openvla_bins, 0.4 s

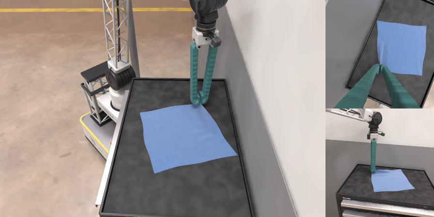R 154 -45 1018, 3 72 69, -97 18 -14, 2. Camera 1682, -3 -72 -69

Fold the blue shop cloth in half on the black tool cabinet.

125 125 124 128 128 128 0
